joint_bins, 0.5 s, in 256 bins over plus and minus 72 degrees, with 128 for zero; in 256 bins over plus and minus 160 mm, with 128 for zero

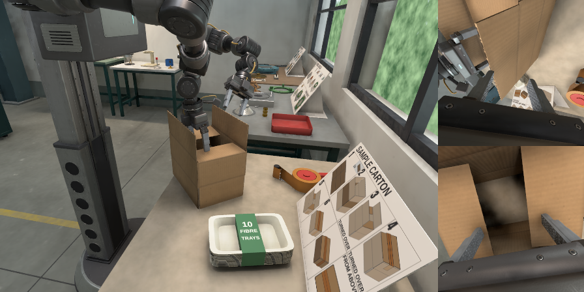R joints 86 5 -127 110 -51 -22 -32, 407 -61 198, 11 9 -99, 66 -75 0, 110. L joints 59 33 -70 87 -63 12 82, 509 86 281, -13 -72 -68, 77 36 -52, 64. Torso joints 931. Base. Camera 629 -845 589, -16 88 -45, 98 19 2

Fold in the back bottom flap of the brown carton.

128 128 128 128 128 128 128 255 133 119 122 108 123 139 116 148 128 128 128 128
